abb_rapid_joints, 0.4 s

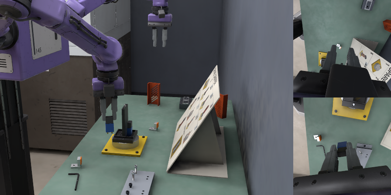R joints 123 34 45 120 86 67 -65, 414 -132 173, 0 0 -100, 89 45 0, 23. L joints 145 65 43 108 77 107 -83, 461 336 331, -1 0 -100, 99 12 -1, 28. Torso joints 822. Base. Camera 838 -1147 593, -27 91 -31, 96 28 0
T_ROB_R: MoveAbsJ [123.0,34.2,45.4,119.6,86.4,66.6,-64.7], vmax, fine, tool0;
T_ROB_R: g_MoveTo 22.8;
T_ROB_L: MoveAbsJ [144.8,65.1,42.9,108.4,76.7,107.3,-83.3], vmax, fine, tool0;
T_ROB_L: g_MoveTo 28.0;
Set_torso [822.3];
Set_base [0.0,0.0,0.0];

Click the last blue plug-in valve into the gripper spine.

T_ROB_R: MoveAbsJ [122.1,27.8,49.9,121.4,87.4,66.4,-90.8], vmax, fine, tool0;
T_ROB_R: g_MoveTo 0.0;
T_ROB_L: MoveAbsJ [144.8,65.2,42.9,108.4,76.6,107.3,-83.4], vmax, fine, tool0;
Set_base [0.1,0.0,0.0];
